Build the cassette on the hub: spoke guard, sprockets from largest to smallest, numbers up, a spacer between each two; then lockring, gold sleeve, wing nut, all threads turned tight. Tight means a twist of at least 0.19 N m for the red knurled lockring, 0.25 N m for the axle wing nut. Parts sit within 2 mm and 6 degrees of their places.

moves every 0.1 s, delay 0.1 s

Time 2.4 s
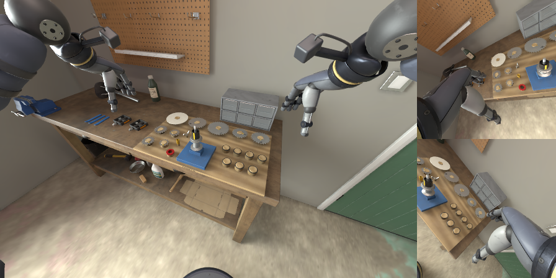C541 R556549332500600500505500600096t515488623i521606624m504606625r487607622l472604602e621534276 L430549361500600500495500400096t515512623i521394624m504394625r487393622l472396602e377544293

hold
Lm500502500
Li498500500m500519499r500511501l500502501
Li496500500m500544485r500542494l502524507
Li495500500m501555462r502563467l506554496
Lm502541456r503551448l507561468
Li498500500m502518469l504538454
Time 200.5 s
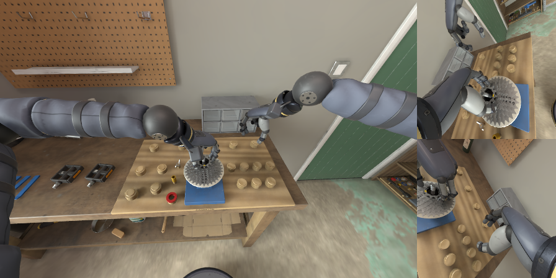C541 R537578348501600500440501580048t515515624i524578625m507578625r490541566l479539559e617537283 L495590330499600502421501439050t516487625i524423626m506421626r490459563l479461557e396534308

L499503499
L499502500
hold
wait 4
Lt500499500i500501500m500501500
Lt501500500i500501500m500501500
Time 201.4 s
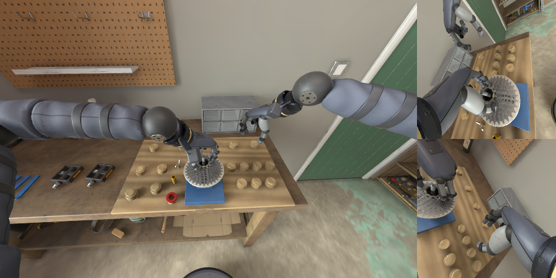C541 R537578348501600500440501580048t515515624i524578625m507578625r490541566l479539559e617537283 L495591330499600502420501440050t516487625i524423626m506421626r490459563l479461557e395535308

Lt500502500i500498500m500498500
Lt500503500i500497500m500497500
Lt500504500i500495500m500495500
Lt499503500i500494500r500500501l500500501
Lt499501500r500500502l500500502
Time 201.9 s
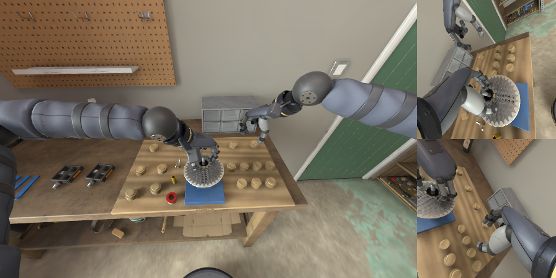C541 R537578348501600500440501580048t515515624i524578625m507578625r490541566l479539559e617537283 L495591330499600502420501440057t516491625i524419626m506417626r490459563l479461557e395535308

Li500498500
Lr500500502
Ll500500501
Lr500501501
hold
L500497500
L500492500
L500484500
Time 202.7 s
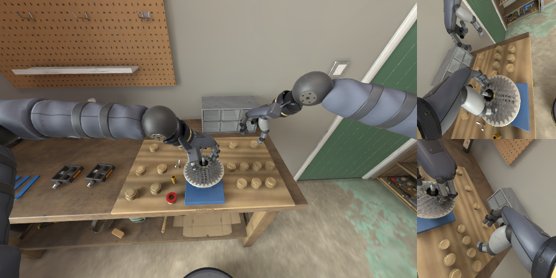C541 R537578348501600500440501580048t515515624i524578625m507578625r490541566l479539559e617537283 L495590330499600502420500440060t515491625i524416626m506416626r490460566l478461559e395535307

L500476499e498486495
L500475499e499486495
L500481500e500491497
L500488500e500494498
hold
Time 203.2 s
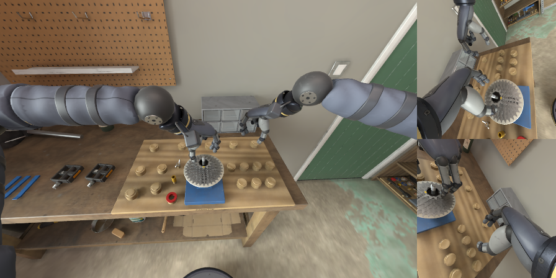C541 R537578349501600500440501580048t515515624i524578625m507578625r490541566l479539559e617537284 L495579330499600502420501440060t515491625i524416626m506416626r490460566l478461559e395529306

hold
hold
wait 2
R505500500 L497498499500496499500t500499500m500501500
R511500500 L492495497500491499500t500498500i500501500m500502500r500500499l501500499
R516499499 L486491494500483500500t500500499i500500499m500501500r499500500l501500500
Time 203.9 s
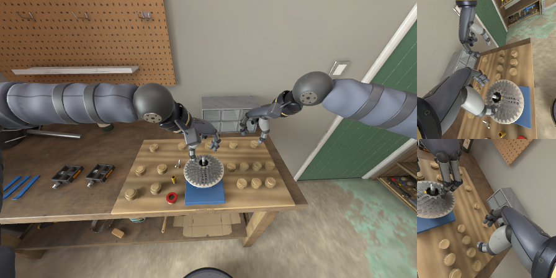C541 R538578348501600500440501580048t515515624i524578625m507578625r490541566l479539559e618537283 L494578330500600502421501438060t515491625i524416626m506416626r490460566l478461559e395528305

R519499498 L482490492500476500500t500498500i500501500m500502500r500500499l500500499
R518500498 L477496490500470499500t500498500i500502500r500500501l500500501
R514500499e506500490 L474506489500466500500t500497500m500502499r500499500l500500499e497488493
R507500501 L473522489500466500500t500499500i500502500m500501500r500500501l500500501e503491498
L474535490500467500500t500498500m500502500r500500499l500500499
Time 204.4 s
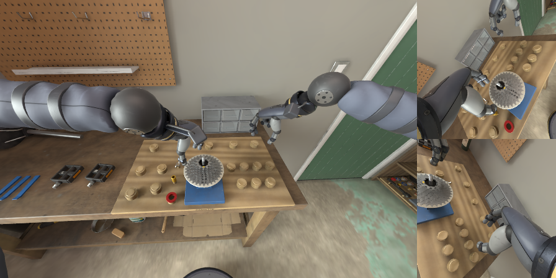C541 R547578348501600500440500580048t515515624i524578625m507578625r490541566l479539559e622539277 L483576326500600502458502409055t515488625i524418625m506418625r490460566l479461559e391523300

L475546490499467500500t499500500m500500501r500500501l500500501
L476551490499467501500m500499500
R500500500 L477552491499468501500t500501500m500499500
L478551491499470501500e520525521
L481545491500476501500
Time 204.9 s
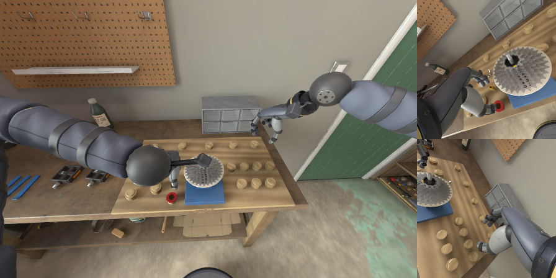C541 R547578348501600500440501580048t515515624i524578625m507578625r490541566l479539559e622538277 L470600320500600501518501402054t515487624i524419625m506418626r490460566l478461560e398530308

L486536493502483500500
L492525496502490499500
L496515498501495500500
L499506499
L500502500
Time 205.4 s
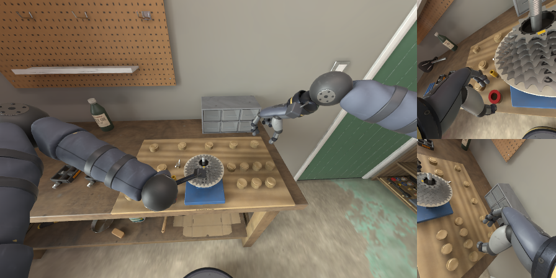C541 R547578348501600500440501580048t515515624i524578625m507578625r490541566l479539559e622538277 L463617318500600502546502411054t515488624i524419625m506418626r490460566l478461560e403541313

hold
hold
hold
L500503499
L500507499
L500512500499500500500
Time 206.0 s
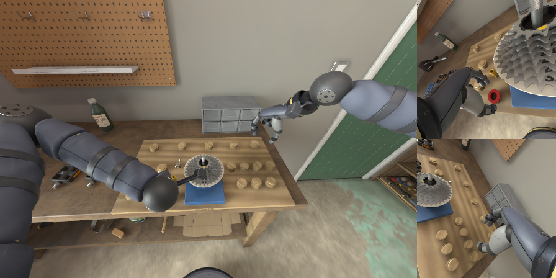C541 R547578348501600500440501580048t515515624i524578625m507578625r490541566l479539559e622538277 L463618318499600502546502411054t515488624i524419625m506418626r490460566l478461560e403542314

L500514500
L500512500
L500508500
L500504500e503501501
Le501497501
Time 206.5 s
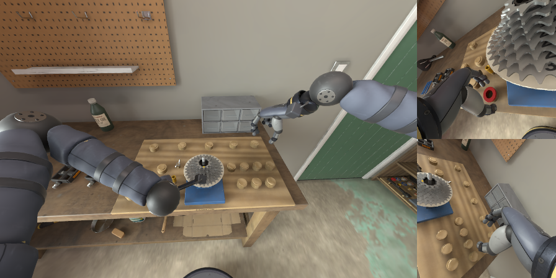C541 R547578348501600500440501580048t515515624i524578625m507578625r490541566l479539559e622538277 L463624318499600501546502411054t515488624i524419625m506418626r490460566l478461560e404546315

hold
hold
Lt500496500i500504500m500505500
Lt500495500i500505500
Lt500495500i500505500m500506500
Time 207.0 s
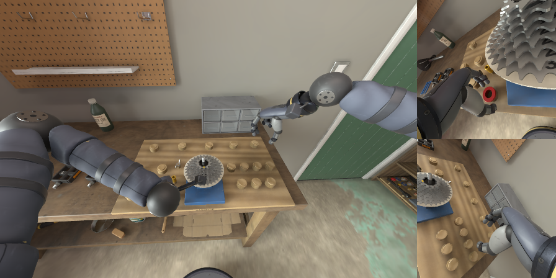C541 R547578348501600500440501580048t515515624i524578625m507578625r490541566l479539559e622539277 L463625318499600501546502411050t515486625i524421625m506421626r490460566l478461560e405546315

Lt500496500i500505500m500506500
Lt500496500i500505500m500506500
Lt500496500i500505500m500506500
Lt500496500i500505500m500506500
Lt500499500i500505500m500501500
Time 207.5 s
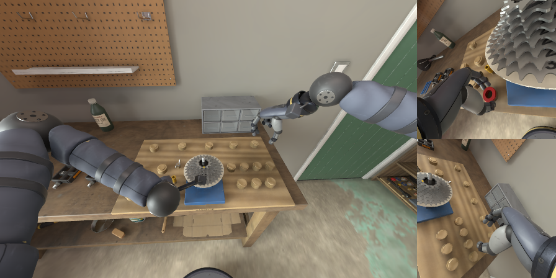C541 R547578348501600500440501580048t515515624i524578625m507578625r490541566l479539559e622539277 L463625318499600501546502411036t515480625i524428625m506429626r490460566l478461560e404546315

Lt500501500i500505500
Lt500496500i500501500m500503499
Lt500491498i499502499m500506498r500500498l501500498
Lr500500497l501500497
Lt500491498i500504499m500506498
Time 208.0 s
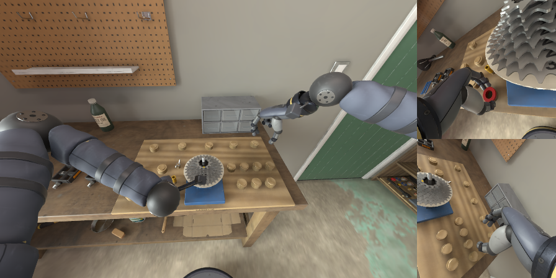C541 R547578348501600500440501580048t515515624i524578625m507578625r490541566l479539559e622539277 L463625318499600501546502411034t515480625i524430626m506430626r490460565l479461559e404546315

Lr500500497l501500497
Lr500500497
Li499504499l500500498
Lr500500497l500500498
hold
hold
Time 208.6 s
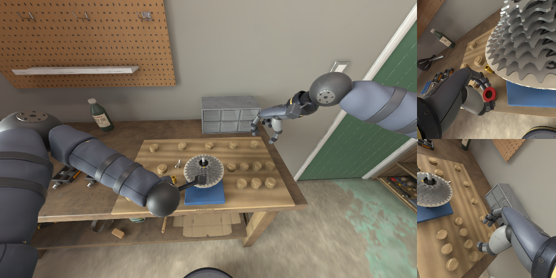C541 R547578348501600500440501580048t515515624i524578625m507578625r490541566l479539559e622539277 L463625318499600501546502411033t515479624i524431625m507431626r490460560l479461554e404546315

L500498499t501491499r500499498l500499499
L500496499
L500492500
L500489500r499499499l500499499
L500492499
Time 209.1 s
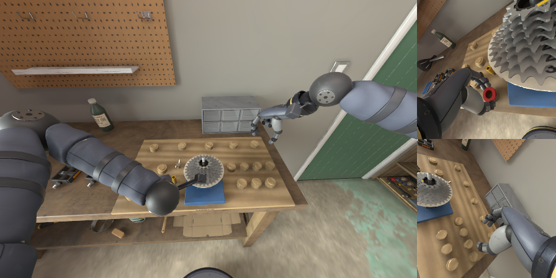C541 R547578348501600500440501580048t515515624i524578625m507578625r490541566l479539559e622539277 L463623318499600501546502411033t515480624i524431625m506431625r490459558l479460553e404545315

hold
L500500500
hold
hold
hold
L501494500500499500500
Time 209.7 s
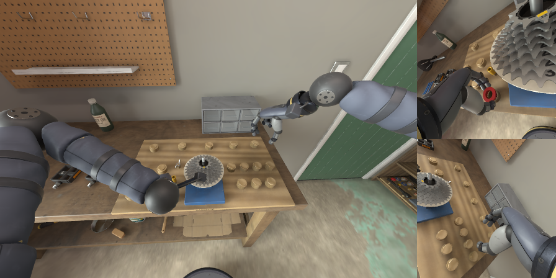C541 R547578348501600500440501580048t515515624i524578625m507578625r490541566l479539559e622539277 L463621318499600501546502411033t515480624i524431625m506431625r490458557l478459552e404544314

L502487501500498500500
L504476502500496500500
L506466502500493500500e505478499
L509455504500490500500e513459496
L511447505500488500500e519441489
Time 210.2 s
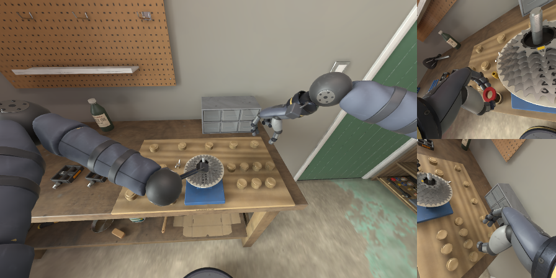C541 R547578348501600500440501580048t515515624i524578625m507578625r490541566l479539559e622539277 L465612318499600502551502414033t515480624i524431625m506431625r490458557l478459552e405538314

L512444505500487500500e520435482
L513444504500486500500e521439476
L514450506499484500500e525449477
L517459507499480500500e532456479
L522471510500475500500e544463483
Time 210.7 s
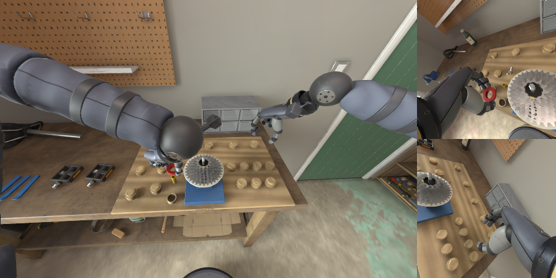C541 R547578348501600500440501580048t515515624i524578625m507578625r490541566l479539559e622538277 L471582321499600501572502430033t515480624i524431625m506431625r490458557l478459552e415506304

L526482512500471500500e549479494
L530492514500467500500e549496506
L530500515500466500500e548508512
L527507513500469500500e543511510
L522512511500473500500e536513508
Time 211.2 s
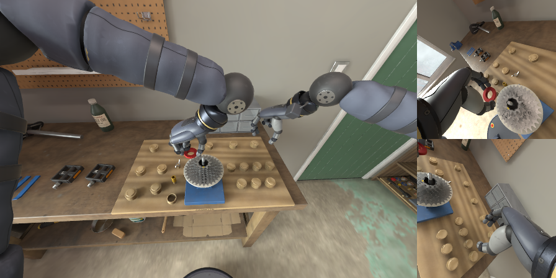C541 R547578348501600500440501580048t515515624i524578625m507578625r490541566l479539559e622539277 L486574327498600501598502480033t515480624i524431625m506431625r490458557l478459552e440498302

L516517507500481500500e523518512
L510521504500488500500e510521515
L504521502500494499500e505515511
L500518501e504506504
L500513500e504502500
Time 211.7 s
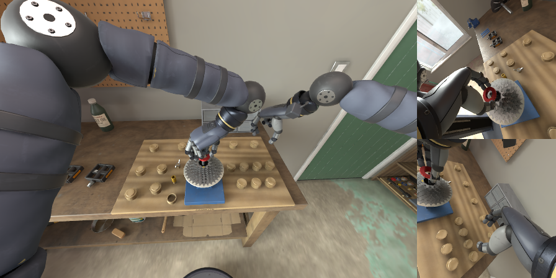C541 R547578348501600500440501580048t515515624i524578625m507578625r490541566l479539559e622538277 L494583331498600499599502512033t515480624i524431625m506431625r490458557l478459552e452507308

L500508499e503501500
hold
L500501500
hold
hold
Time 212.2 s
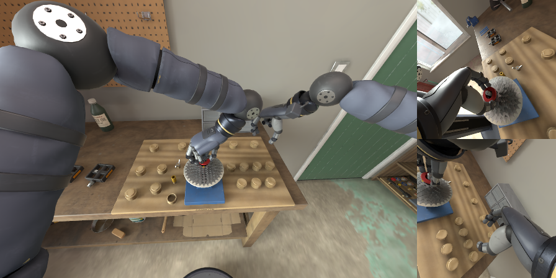C541 R547578348501600500440501580048t515515624i524578625m507578625r490541566l479539559e622538277 L494587331498600500599502512033t515480624i524431625m506431625r490458557l478459552e454507308

hold
L499501500
L498502500
L498503500
L499502500
L500502500
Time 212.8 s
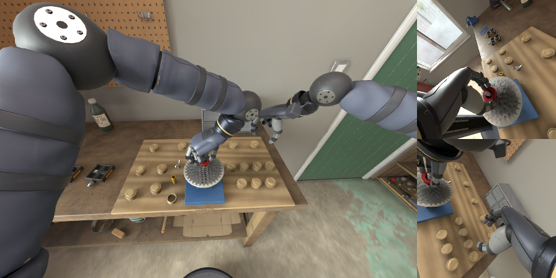C541 R547578348501600500440501580048t515515624i524578625m507578625r490541566l479539559e622538277 L493588331498600500599502512033t515480624i524431625m506431625r490458557l478459552e453508308

L500503499e503498498
Le503498498
hold
hold
hold
L500500500
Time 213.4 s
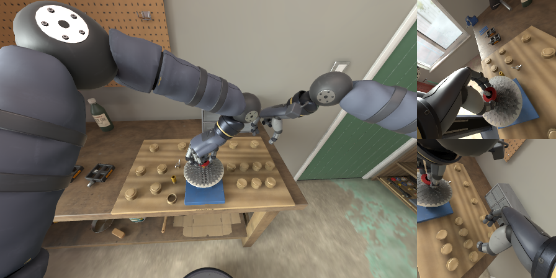C541 R547578348501600500440501580048t515515624i524578625m507578625r490541566l479539559e622538277 L493589331498600500599502512033t516480625i524431625m507431625r490458557l478459552e454507308

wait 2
L500500500500511500500t500487498i500505499m499506499r500499499e493504504
L500500500500524500500i500506499l500500499e485507507
L499500500500537500500m500507498l500499499
L499500501500547500500m500507498r500499499
L500500501501552500500t499487497e472496499
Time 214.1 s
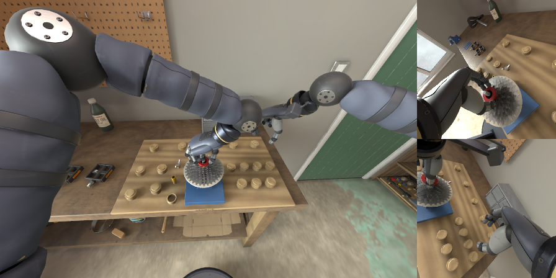C541 R547578348501600500440501580048t515515624i524578625m507578625r490541566l479539559e622538277 L493589331499600500595501470033t516479625i524431625m506431626r490458557l478458551e449508309

L500500501501553500500
L500500501500553500500
L500500501500553501500
L500500501500553500500e450504493
L500500500500553500500
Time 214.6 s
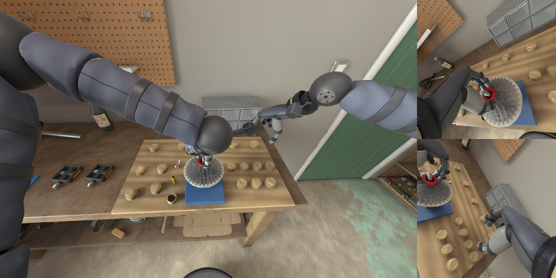C541 R547578348501600500440501580048t515515624i524578625m507578625r490541566l479539559e622539277 L494589331499600501526502403033t515479624i524431625m506431626r490457556l478458551e430508309

L500500500500553500500e445515490
L500500501500552500500
L500500500500546499500e458518489
L500500500500541499500
L500500500499538500500
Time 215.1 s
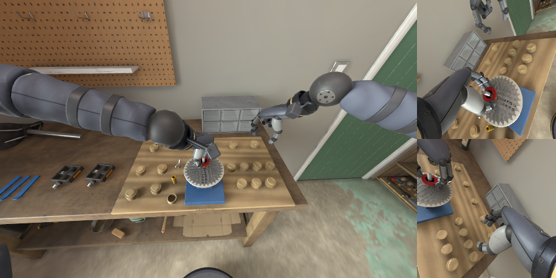C541 R547578348501600500440501580048t515515624i524578625m507578625r490541566l479539559e622539277 L494589331500600502437502422033t515479624i524431625m506431626r490457556l478458551e404515304

L500500501499535500500
L500500501499533499500e486526503
L500500501499533499500e488542510
L500500501499536500500e493553515
L500500500500540500500e503557518
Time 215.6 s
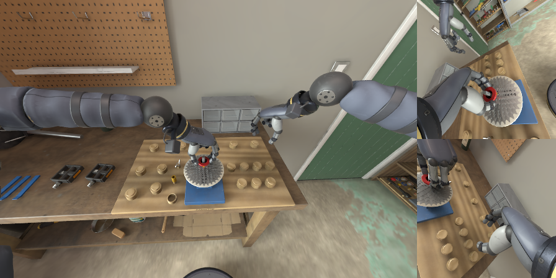C541 R547578348501600500440501580048t515515624i524578625m507578625r490541566l479539559e622539277 L495589331501600501403501477033t515479624i524431625m506431626r490457556l478458551e394528305

L500500500500544500500
L500500500500548501500
L500500500500552501500
L500500500499554501500
L500500500499554501500e546505520
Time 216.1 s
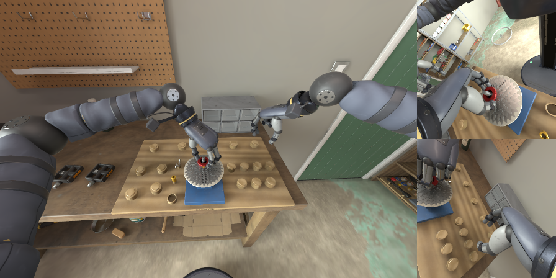C541 R547578348501600500440501580048t515515624i524578625m507578625r490541566l479539559e622539277 L494589331502600500420501560033t516479624i524431625m506431626r490457556l478458551e403549315

L500500499500554501500e549493517
L500500499500554501500
L500500499500554502500e547486509
L500500500500549502500e540473504
L500500500501538502500e530470500
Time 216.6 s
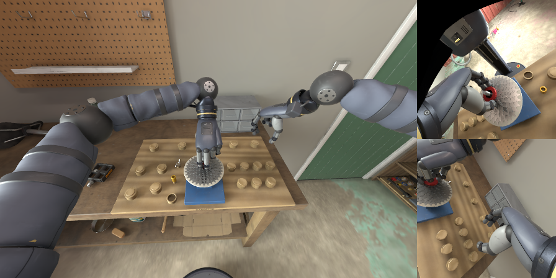C541 R547578348501600500440501580048t515515624i524578625m507578625r490541566l479539559e622538277 L494589330501600498508502600033t516479624i524431625m506431626r490457556l478458551e428547322

L500499500501525501500e521478499
L499499500500512501500
hold
hold
L500499500501500501500
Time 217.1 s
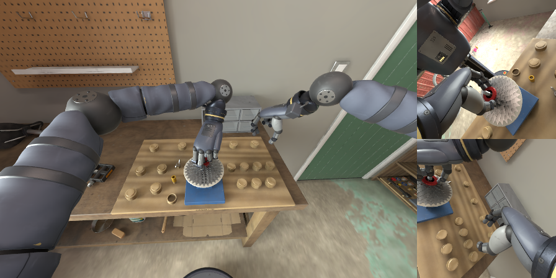C541 R547578348501600500440501580048t515515624i524578625m507578625r490541566l479539559e622538277 L494589330500600498538502593033t516479624i524431625m506431626r490457556l478458551e436539322

Lt499493499i499504499m500504499
Lt500499500i500501500m500501500
L500500500t500501500i500499500m500499500
Lt500502500i500497500m500497500
L500500500t500503500i500496500m500496500
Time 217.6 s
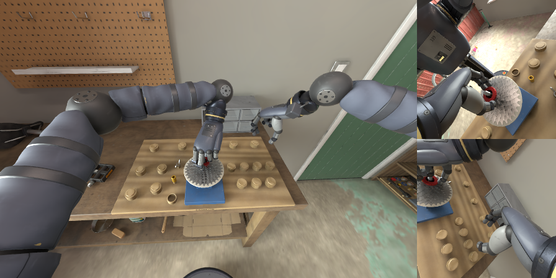C541 R547578348501600500440501580048t515515624i524578625m507578625r490541566l479539559e622538277 L494589330500600499538501593036t516481625i524430626m506430626r490457556l478458551e437538322

Lt500507500i500492500m500490500r500501502l500501501
Lt500505500i500493500m500491499r500502503l501502503
Lt499503500m500495499r500503505l501502506
Lt499500500r500501506l500501504
Ll500500502
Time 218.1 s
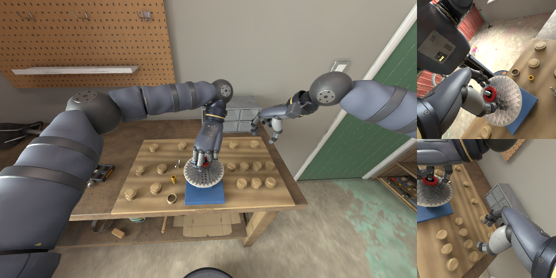C541 R547578348501600500440501580048t515515624i524578625m507578625r490541566l479539559e622538277 L494589330500600499538501593050t515486624i524421626m506420625r490460560l479460556e437538322

Li499500500r500500504l500500502
Lr500500502
L500500500500495500500r500500502
L500500500500484500500r500500501l501500501
L500500500500471500500e481499498
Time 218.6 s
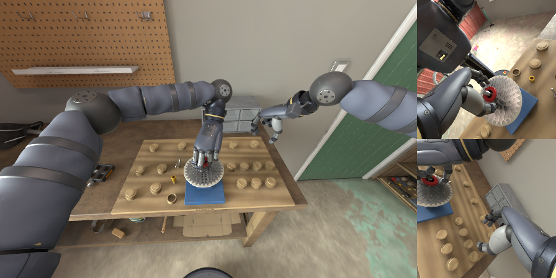C541 R547578348501600500440501580048t515515624i524578625m507578625r490541566l479539559e622538277 L494589331499600499532501595050t515486625i523421626m506420625r490459565l478460558e436538322

L500500500500458499500
L500499500500450499500l500501501e459497492
L499500500500447499500
L499499501500447499500e453493484
L500499501500447499500
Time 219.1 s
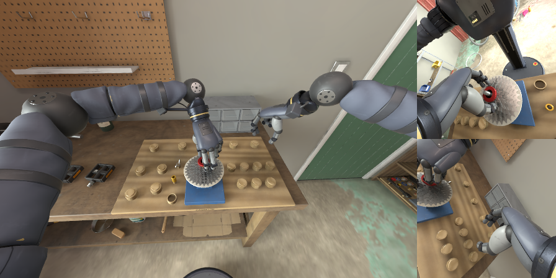C541 R547578348501600500440501580048t515515624i524578625m507578625r490541566l479539559e622538277 L494589331500600499450501587050t515486625i523421626m506420625r490460566l479461559e419538319

L501499500500446499500e457485477
L500499500500446499500
L500499501501449499500e474470475
L500500500501455499500
L500499500501459499500e500454477
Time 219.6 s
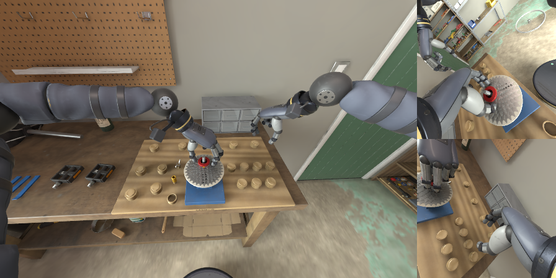C541 R547578348501600500440501580048t515515624i524578625m507578625r490541566l479539559e622539277 L495590331501600500400501508050t515486625i523421626m506420625r490460566l478461559e399528308

L500499500500467499500
L500499500500476499500e517458483
L500500500500481500500
L500500500500483500500e532457482
L500500500500483500500
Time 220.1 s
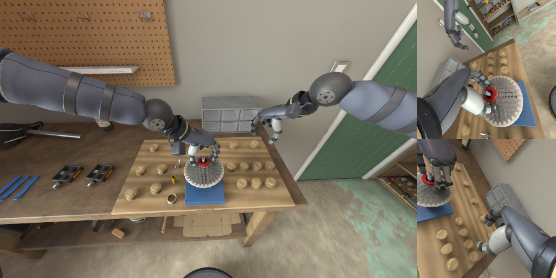C541 R547578348501600500440501580048t515515624i524578625m507578625r490541566l479539559e622539277 L495590331502600501410502457050t515486625i523421626m506420625r490460566l478461559e405505298

L500499500501482500500e550455474
L500499500500483501500e542468478
L500500499499484501500e519487490
L499500500500484500500
L498500501500484499500
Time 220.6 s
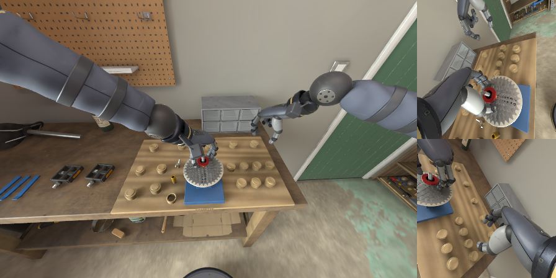C541 R547578348501600500440501580048t515515624i524578625m507578625r490541566l479539559e621538277 L494589331500600501427501432050t515486625i523421626m506420625r490460566l478461559e423487288

L499500501500484499500
L501499500501484500500
L501499500501484500500
L500500500500474500500e510502508
L499501500499459500500e516509517
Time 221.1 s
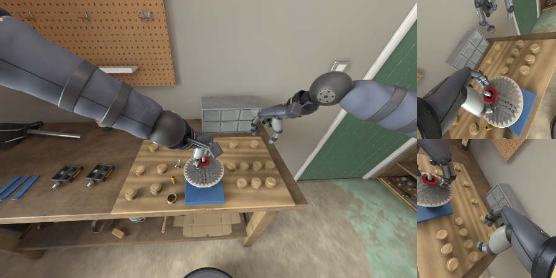C541 R547578348501600500440501580048t515515624i524578625m507578625r490541566l479539559e622538277 L494589332501600502452502412050t515486625i523421626m506420625r490460566l478461559e422489290

L499500500500449500500e522516525
L500500500500447500500e524525532
L500500499500447500500e525531534
L499501498499446500500
L499501498499446500500
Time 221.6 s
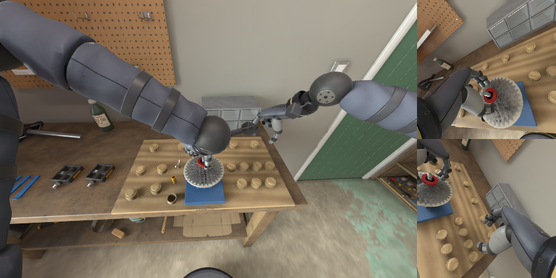C541 R547578348501600500440501580048t515515624i524578625m507578625r490541566l479539559e622538277 L493589332500600502544502410050t515486625i523421626m506420625r490460566l478461559e433499303

L501500498500447500500
L501500498500447500500
L500501499499447500500e520521513
L500501500499455500500
L499501500499467500500e512506502
